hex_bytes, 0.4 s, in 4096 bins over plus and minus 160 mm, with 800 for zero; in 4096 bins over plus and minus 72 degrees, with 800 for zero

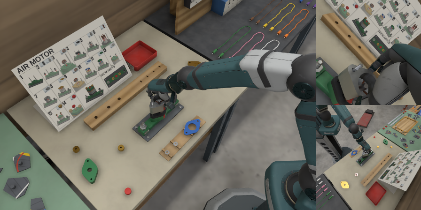R 1 835 608, 1 100 2, -79 0 61, 34, tips 12 13 125, 14 78 125, 6 45 63. Base. Camera 964, 0 82 58, 100 0 0

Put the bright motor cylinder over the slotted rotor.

8087FE8F0800800800CDA8108057F4800800800800800800800800800
